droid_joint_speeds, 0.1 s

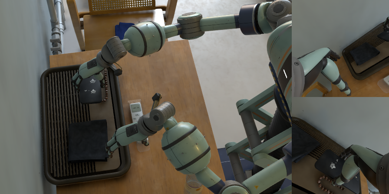R joints 59 27 -45 68 35 -68 28, 741 -245 96, 4 0 -100, 100 -2 4, 76, tips 15 2 125, 23 93 126, 6 93 125, -10 42 56. L joints 70 24 -54 94 39 -95 51, 638 95 218, 0 0 -100, -100 0 0, 96, tips 15 12 123, 21 -106 124, 4 -106 125, -13 -107 122. Torso joints 342. Camera 691 818 1578, -8 -55 -83, -99 15 0

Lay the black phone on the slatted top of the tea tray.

[0.21, -0.36, -0.03, -0.86, 0.00, 0.44, -0.32, 0.36, 0.000, 0.000, 0.000, 0.000, 0.000, 0.000, 0.000, 0.000, 0.000, 0.000, 0.000, 0.000, 0.00, 0.00, 0.00, 0.00, 0.00, 0.00, 0.00, 0.00, 0.000, 0.000, 0.000, 0.000, 0.000, 0.000, 0.000, 0.000, 0.000, 0.000, 0.000, 0.000, 0.000]
